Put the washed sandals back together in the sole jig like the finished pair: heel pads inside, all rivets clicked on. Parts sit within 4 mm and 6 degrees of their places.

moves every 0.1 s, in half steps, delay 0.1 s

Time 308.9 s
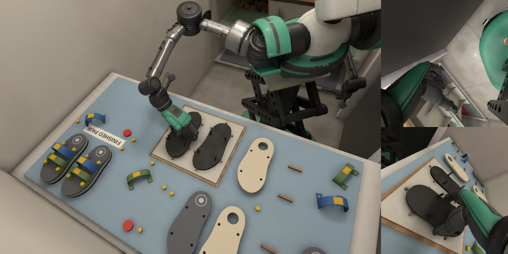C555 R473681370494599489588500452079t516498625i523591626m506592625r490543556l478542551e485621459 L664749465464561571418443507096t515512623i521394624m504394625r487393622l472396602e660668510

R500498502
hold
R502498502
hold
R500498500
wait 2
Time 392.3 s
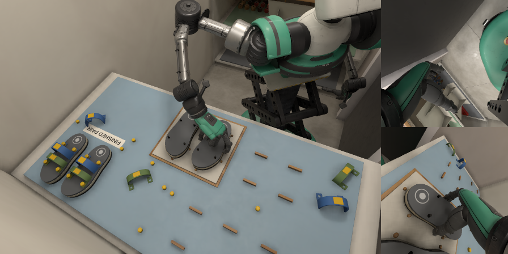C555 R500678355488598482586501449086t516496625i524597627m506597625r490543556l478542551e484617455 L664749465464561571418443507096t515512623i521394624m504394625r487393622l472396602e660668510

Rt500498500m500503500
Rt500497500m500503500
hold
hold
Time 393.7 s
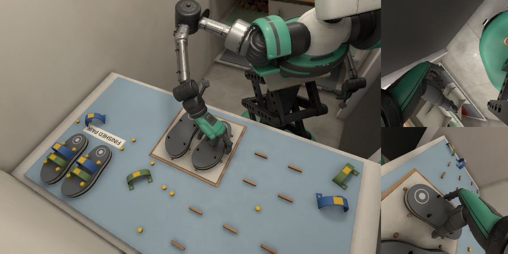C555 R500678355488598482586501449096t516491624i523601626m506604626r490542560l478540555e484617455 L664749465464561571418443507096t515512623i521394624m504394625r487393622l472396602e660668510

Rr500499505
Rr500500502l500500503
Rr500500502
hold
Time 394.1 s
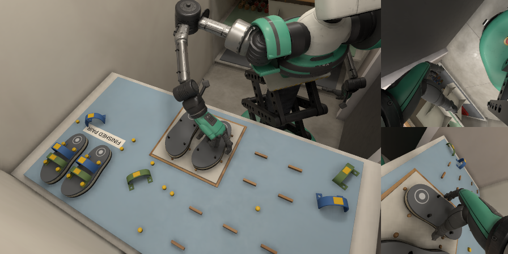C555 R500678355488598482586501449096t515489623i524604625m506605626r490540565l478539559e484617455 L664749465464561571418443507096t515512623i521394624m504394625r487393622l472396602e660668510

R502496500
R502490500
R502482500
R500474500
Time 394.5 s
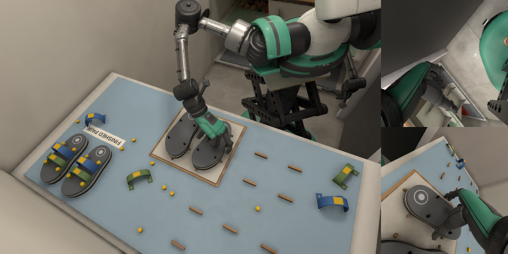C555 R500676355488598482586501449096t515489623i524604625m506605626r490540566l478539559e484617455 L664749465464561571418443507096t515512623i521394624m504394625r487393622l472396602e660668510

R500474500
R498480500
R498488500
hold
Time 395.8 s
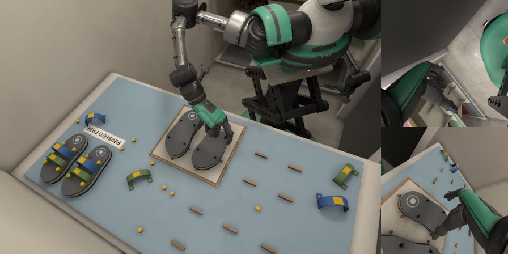C555 R500660355489598481586500449096t515489623i524604625m506605626r490540566l478539559e481609456 L664739465464562570418443508096t515512623i521394624m504394625r487393622l472396602e643662510

R502494496 Le459494489
L500500500502500498500
L500500500
L500498500500500500500
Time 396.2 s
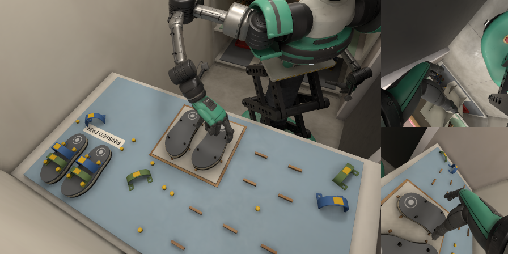C555 R500659355489598482586501449096t515489623i524604625m506605626r490540566l478539559e480607456 L664737465464561571418443507096t515512623i521394624m504394625r487393622l472396602e638661509

hold
R506498499500498500500
R523500493502490500500
R544500485504482500500
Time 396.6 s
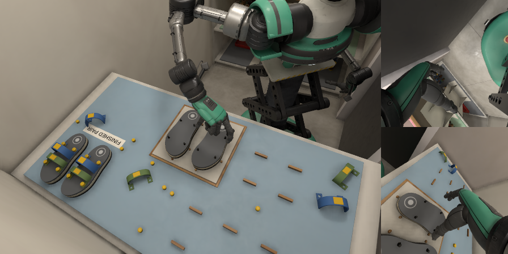C555 R501659355489598482587501450096t515489623i524604625m506605626r490540566l478539559e480607454 L664737465464561570418443507096t515512623i521394624m504394625r487393622l472396602e638661509

R567502480506474501500
R581502479506470501500
R585504480506468501500
R583504480506468499500
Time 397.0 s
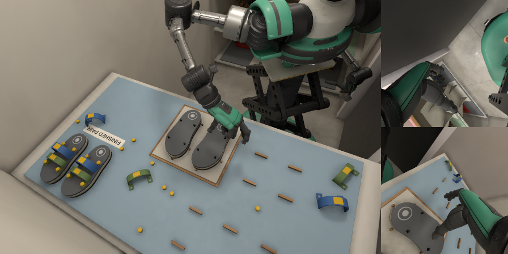C555 R516660351491598484595503468096t515489623i524604625m506605626r490540566l478539559e475608441 L664737465464561571418443507096t515512623i521394624m504394625r487393622l472396602e638661509

R581504477506468499500
R582504474506468499500
R584502472504466500500
R588502472504466500500
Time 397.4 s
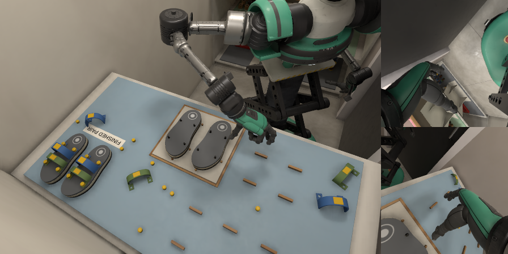C555 R534661346495599488600504492096t515489623i524604625m506605626r490540566l478539559e473612421 L664737465464561571418443507096t515512623i521394624m504394625r487393622l472396602e638661509

R588502472506468499500
R588502472506468499500
R588502472504468500500
R588502472504468500500
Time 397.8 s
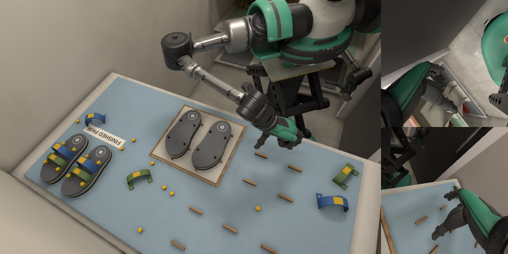C555 R553661340498600491598504517096t515489623i524604625m506605626r490540566l478539559e479620397 L664737465464561571418443507096t515512623i521394624m504394625r487393622l472396602e638661509

R586502472506468499500e556528400
R584502470506468501500e566522405
R586504468504468500500e575520408
R588504470504466500500
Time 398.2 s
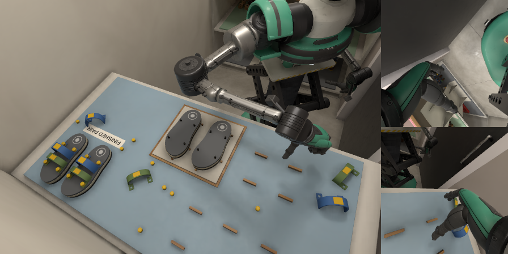C555 R571662334499600495591503540096t515489623i524604625m506605626r490540566l478539559e493626376 L664737465464561571418443507096t515512623i521394624m504394625r487393622l472396602e638661509

R586502472506466499500
R579502475504470498500
R571508478502478500500
R561516481502488500500
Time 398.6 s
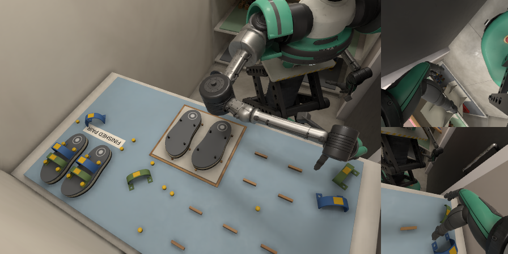C555 R589663328500600499580500561096t515489623i524604625m506605626r490540566l478539559e511629362 L664737465464561571418443507096t515512623i521394624m504394625r487393622l472396602e638661509

R552526482500494500500
R542532485
R532532488e527504491
R521528492
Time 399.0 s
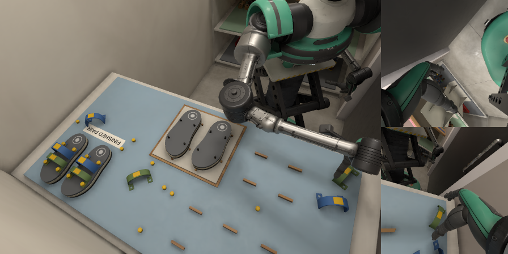C555 R599669324500600500577500564096t515489623i524604625m506605626r490540566l478539559e521631358 L664737465464561571418443507096t515512623i521394624m504394625r487393622l472396602e638661509

R508518497
R500514500
R498506500
R500502500
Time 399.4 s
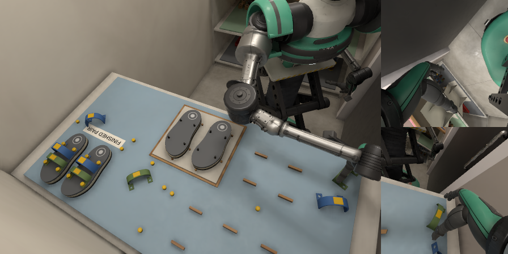C555 R601673324500600499577500564096t515489623i524604625m506605626r490540566l478539559e522632358 L664737465464561571418443507096t515512623i521394624m504394625r487393622l472396602e638661509

hold
hold
R500504502
R498512502
R498520502
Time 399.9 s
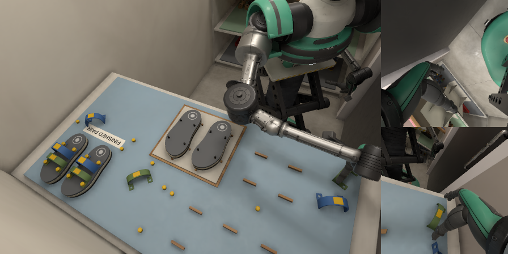C555 R601674324500600499577500564096t515489623i524604625m506605626r490540566l478539559e521632358 L664737465464561571418443507096t515512623i521394624m504394625r487393622l472396602e638661509

R498524504
R498522502
R500520500
R500518500
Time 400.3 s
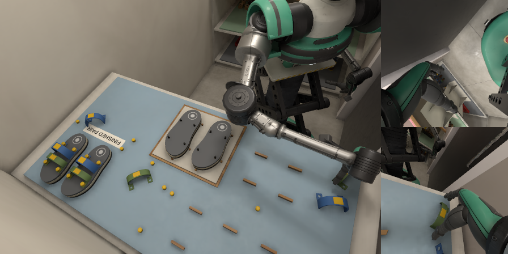C555 R601679324500600499577500564096t515489623i524604625m506605626r490540566l478539559e521634359 L664737465464561571418443507096t515512623i521394624m504394625r487393622l472396602e638661509

R500516500
R498510500
R498506502
hold
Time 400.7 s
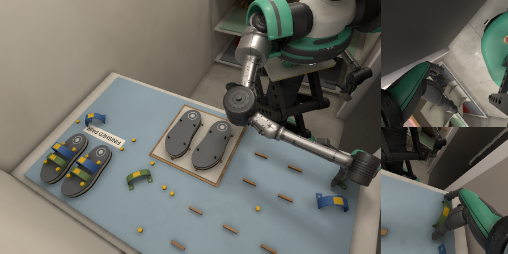C555 R600682324500600499577500564096t515489623i524604625m506605626r490540566l478539559e521636359 L664737465464561571418443507096t515512623i521394624m504394625r487393622l472396602e638661509

hold
R500500500
hold
Rt500504502i500497501m500498500
R502500498i500498501m500499500
R504500497t500511502i500495501m500496500r500500498l500500499
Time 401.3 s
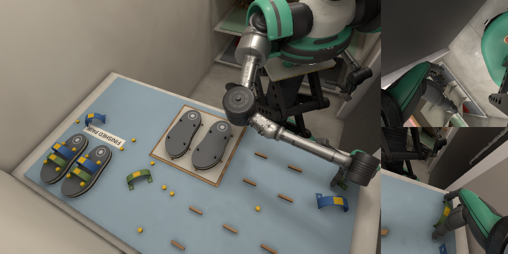C555 R601682324500600499577500564095t515493624i523602626m506603626r490540566l478539559e521636359 L664737465464561571418443507096t515512623i521394624m504394625r487393622l472396602e638661509

Rt500501500i500498500r499500500l501500500
Rt500506501i500499500m500496500r500500499
R500500500t500495499i501506498m500499500r500500501l500500501
Rt500496499i501505498
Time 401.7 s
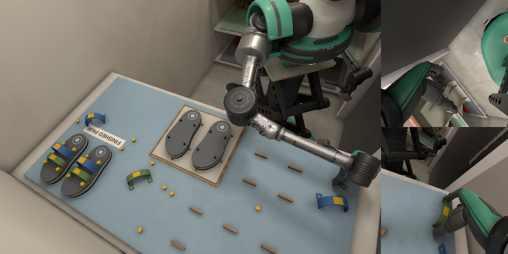C555 R601682324500600499577500564085t515498625i523596627m506600625r490540565l479539559e522636359 L664737465464561571418443507096t515512623i521394624m504394625r487393622l472396602e638661509

Rt500499499i501506498m500498500
Rt500504500i500503499m500495500
Rt500505500
Rt500504500m500495500
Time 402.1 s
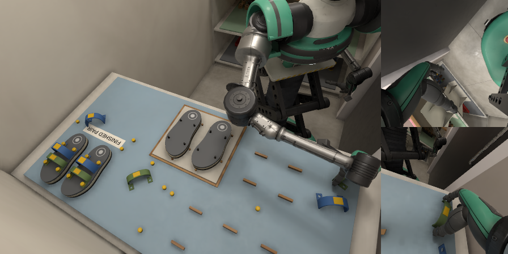C555 R601682324500600499577500564082t515498625i523596627m506596625r490540566l478539560e522636359 L664737465464561571418443507096t515512623i521394624m504394625r487393622l472396602e638661509

Rt500504500i500503498m500495500
Rt500504500i500503498m500495500
Rt499500500i500508498m501500500
Rt500505501i500506499m500498500r500500499l500500499
Rt500512501i500501500m500495500r500500497l501500497
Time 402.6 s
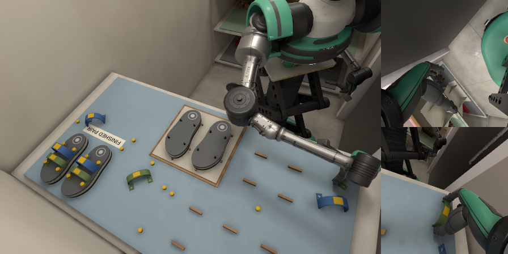C555 R601682324500600499577500564081t515500624i523599626m507593625r490540566l478539560e522636359 L664737465464561571418443507096t515512623i521394624m504394625r487393622l472396602e638661509

Rt501515500i500496501m500493499
Ri500496501m500492499r500500497l501501497
Rt500511500m500490499r500500497l501501497
Rt499511500i500497500m500487499
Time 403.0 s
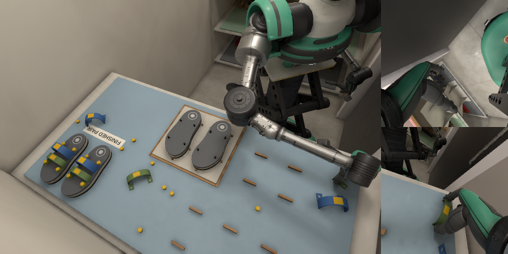C555 R601682324500600499577500564076t516505625i523597627m506595625r490540562l479540556e522636359 L664737465464561571418443507096t515512623i521394624m504394625r487393622l472396602e638661509

Rr500500497l500500498
Rl500500498
Rt499512500r500501497l500500498
R500494500
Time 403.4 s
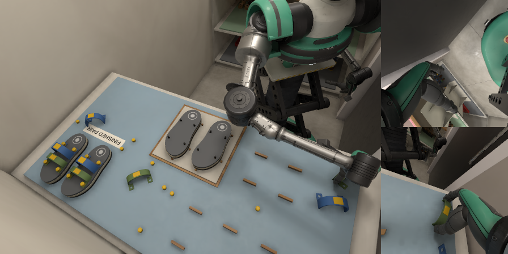C555 R601682324500600499577500564075t516504625i523596627m506594625r490540559l479540553e522636359 L664737465464561571418443507096t515512623i521394624m504394625r487393622l472396602e638661509

R500486500r500501498l500501498
R498474500
R494464501
R481452506r499501499l500501499
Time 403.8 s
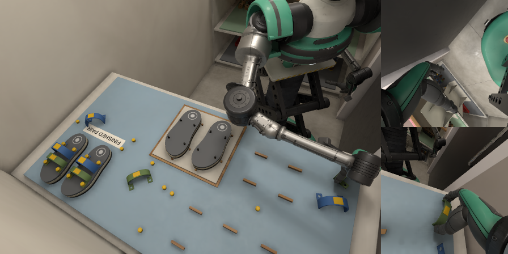C555 R601678324500600499577500564075t515504625i523596627m506594625r490541557l479541551e521634359 L664737465464561571418443507096t515512623i521394624m504394625r487393622l472396602e638661509

R469444510e469474506
R450450514502510500500
R435464518502522500500
R421480521500528500500
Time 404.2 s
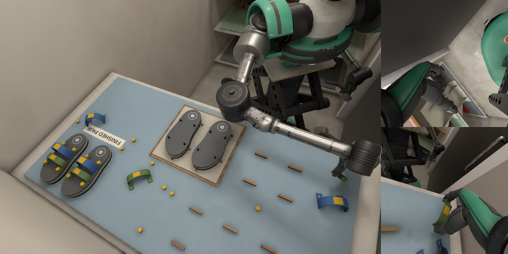C555 R592668326500600500580500560075t515504625i523596627m506594625r490542556l478542551e510630363 L664737465464561571418443507096t515512623i521394624m504394625r487393622l472396602e638661509

R413492524500532500500
R412494526502534500500
R414494526502534500500
R413496524502532500500
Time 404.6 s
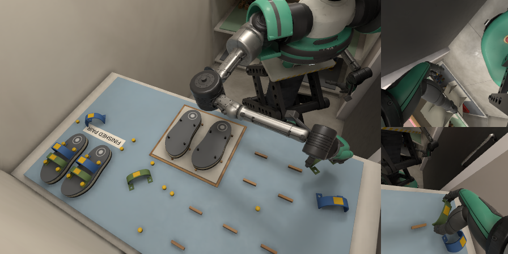C555 R574666331500600499592500539075t515504625i523596627m506594625r490542556l478542551e492628377 L664737465464561571418443507096t515512623i521394624m504394625r487393622l472396602e638661509

R409498523502532500500
R409496523502532500500
R411494522502532500500
R413492520502534500500
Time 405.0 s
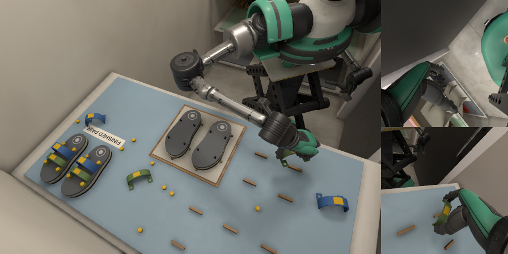C555 R555665336500600500599500516075t515504625i523596627m506594625r490542556l478542551e479621396 L664737465464561571418443507096t515512623i521394624m504394625r487393622l472396602e638661509

R413494518500534500500
R413496518500532502500
R413496520502532502500e484472583
R413500520502532500500
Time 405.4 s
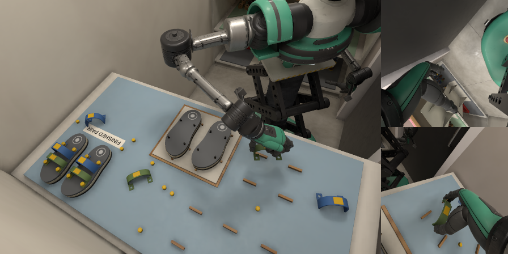C555 R536664340499600500600501491075t515504625i523596627m506594625r490542556l478542551e474613415 L664737465464561570418443507096t515512623i521394624m504394625r487393622l472396602e638661509

R415502520500534500500
R415500524502534500500
R414496526502532500500
R417498522500532502500
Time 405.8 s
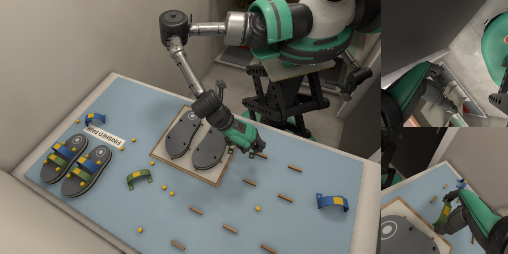C555 R518664345500600501594500466075t515504625i523596627m506594625r490542556l478542551e474608431 L664737465464561571418443507096t515512623i521394624m504394625r487393622l472396602e638661509

R421502519500530502500
R432510516500520500500
R442518513
R457524509
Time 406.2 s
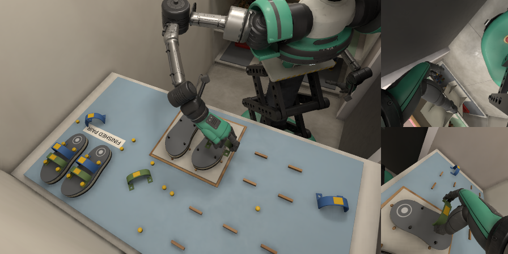C555 R502665349500600501587500450075t515504625i523596627m506594625r490542556l478542551e475606440 L664737465464561570418443507096t515512623i521394624m504394625r487393622l472396602e638661509

R469524504
R484518500
R494512499
hold
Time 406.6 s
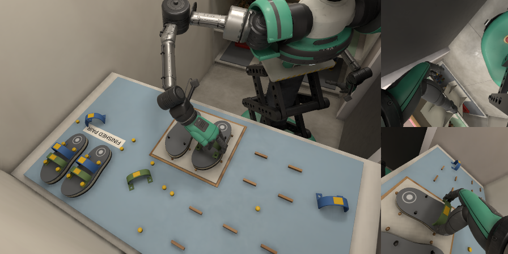C555 R496670350500600501587500450075t515504625i523596627m506594625r490542556l478542551e475606440 L664737465464561571418443507096t515512623i521394624m504394625r487393622l472396602e638661509

hold
hold
R500504500
R500506500500498500500
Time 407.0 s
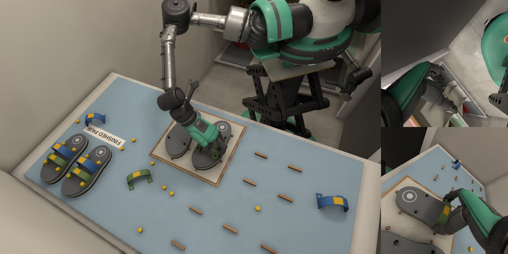C555 R496671350500600501587500450075t515504625i523596627m506594625r490542556l478542551e475606440 L664737465464561571418443507096t515512623i521394624m504394625r487393622l472396602e638661509

R500504498
hold
hold
R500502500
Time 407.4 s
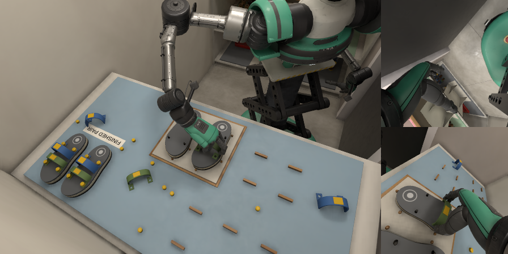C555 R496671350500600501587500451075t516504625i523596627m506594625r490542556l478542551e475607439 L664737465464561570418443507096t515512623i521394624m504394625r487393622l472396602e638661509

hold
R498502498
R498502498
hold
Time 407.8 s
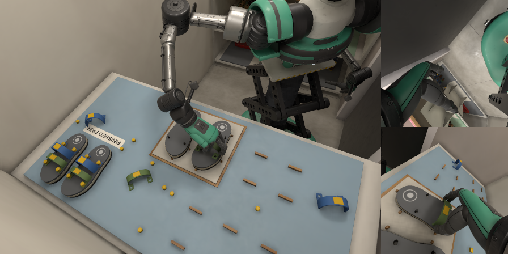C555 R496671350500600501587500451075t516504625i523596627m507594625r490542556l478542551e475607439 L664737465464561570418443507096t515512623i521394624m504394625r487393622l472396602e638661509

Rt497512500i501499501m499488500r500501499
hold
R500502498500498500500
R498504498
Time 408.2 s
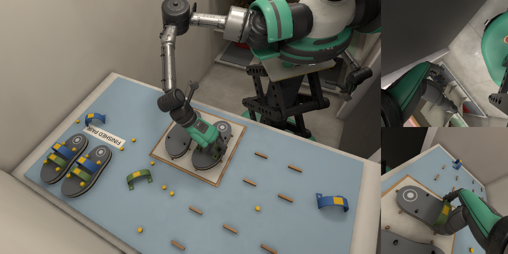C555 R496672350500600501588500452076t516504625i524596627m506593625r490543556l478542550e475607439 L664737465464561570418443507096t515512623i521394624m504394625r487393622l472396602e638661509

hold
hold
hold
hold
R498506498
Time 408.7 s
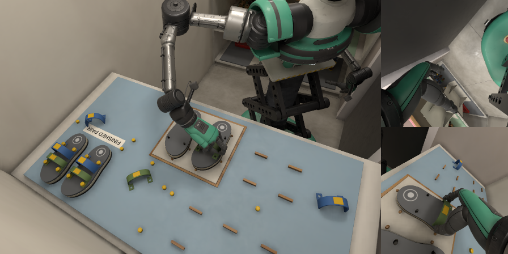C555 R496672350500600501588500452075t516504625i524596627m506593625r490543556l478542550e475607439 L664737465464561570418443507096t515512623i521394624m504394625r487393622l472396602e638661509

R498508498
R498510498
R498512498
hold
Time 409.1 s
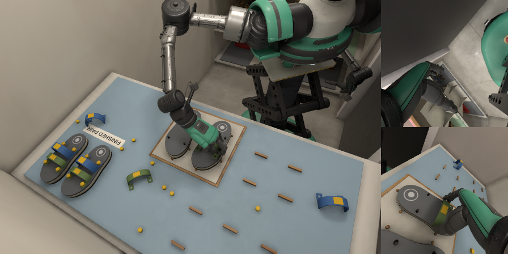C555 R496673350500600500588500452075t516504625i524595627m506593625r490543556l478542550e475607439 L664737465464561570418443507096t515512623i521394624m504394625r487393622l472396602e638661509

hold
R498504498
R498500498
R498496498504500497500
R497492496511500493500
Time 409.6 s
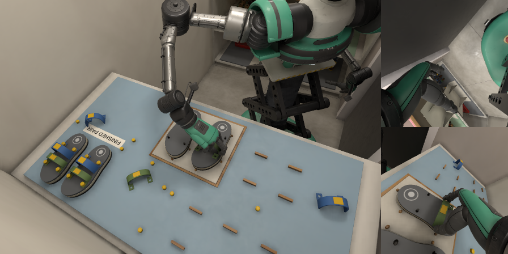C555 R496672350501600502588500452075t515504625i524595627m506594625r490543556l478542550e475607439 L664737465464561570418443507096t515512623i521394624m504394625r487393622l472396602e638661509

R497492496517500490500
R497494496524500487500
R497496496524500487500
R498496498524500487500t500512500i499500500m501488500
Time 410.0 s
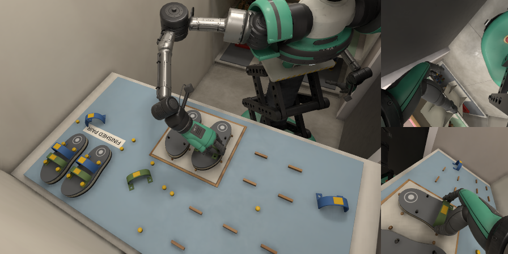C555 R495671349510598516588499452075t514504625i524595627m506594625r490543556l478542550e474609431 L664737465464561571418443507096t515512623i521394624m504394625r487393622l472396602e638661509

R498496498519500490500
R500498498515500494500
R500498500
R500498500502500498500
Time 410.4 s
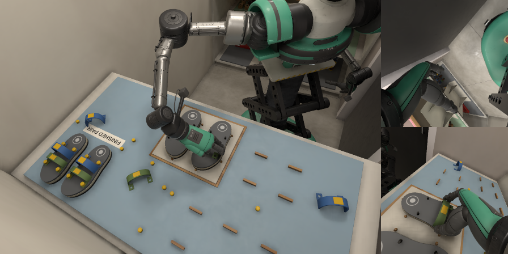C555 R495670349515595527588500452075t514504625i523596627m506594626r490543556l478542550e473610426 L664737465464561571418443507096t515512623i521394624m504394625r487393622l472396602e638661509

hold
hold
R502502500498502500500
R504504502496504502500
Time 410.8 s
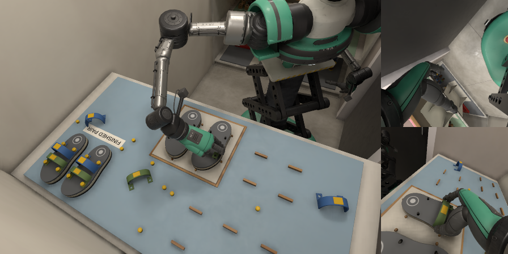C555 R495671349516595527588499452075t514504625i523596627m506594626r490543556l478542550e473610426 L664737465464561571418443507096t515512623i521394624m504394625r487393622l472396602e638661509

hold
hold
Rt501512500i500499500m500489499
hold
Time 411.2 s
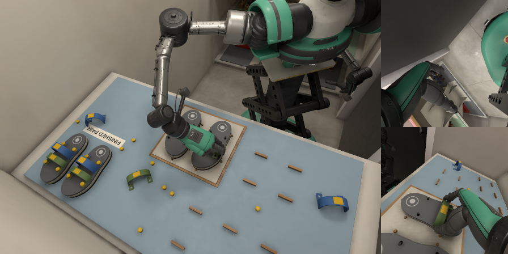C555 R496671350515596525587499450075t514504625i523595627m506594626r490543556l478542550e473610427 L664737465464561571418443507096t515512623i521394624m504394625r487393622l472396602e638661509

R500500500
R498500498
R496500498
hold
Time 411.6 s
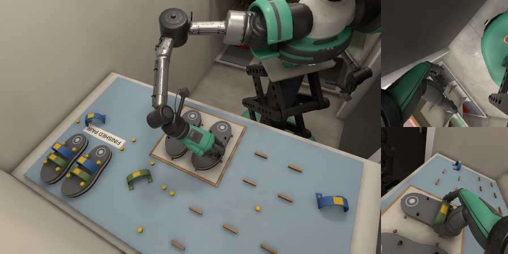C555 R495671349515596525587499451075t515504625i523595627m506594626r490543556l478542550e473610427 L664737465464561571418443507096t515512623i521394624m504394625r487393622l472396602e638661509

hold
hold
R498502500
R498506500
R500506500
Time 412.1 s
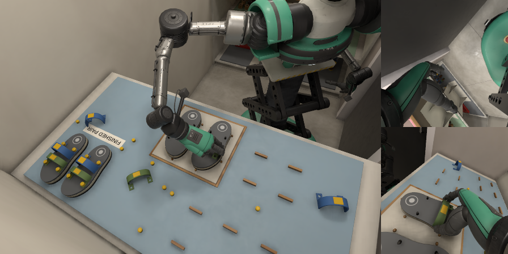C555 R495671349515596525587499451075t516504625i523595627m507594626r490543556l478542550e473610427 L664737465464561570418443507096t515512623i521394624m504394625r487393622l472396602e638661509

hold
hold
hold
R500500498
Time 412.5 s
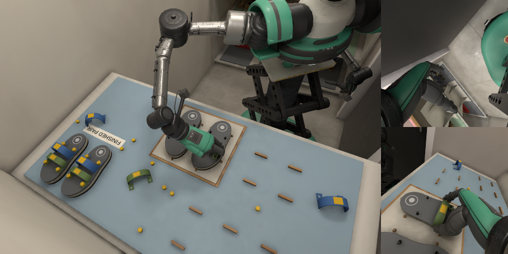C555 R495672349515596525587499451075t516504625i523595627m507594626r490543556l478542550e473610427 L664737465464561570418443507096t515512623i521394624m504394625r487393622l472396602e638661509

hold
R500500498
hold
hold
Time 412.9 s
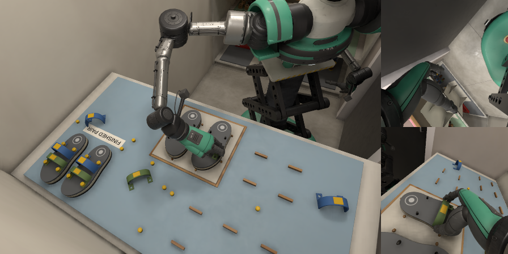C555 R495672349515596525587499451075t516504625i523595627m507594626r490543556l478542550e473610427 L664737465464561571418443507096t515512623i521394624m504394625r487393622l472396602e638661509

R500502498
hold
R500502498
hold
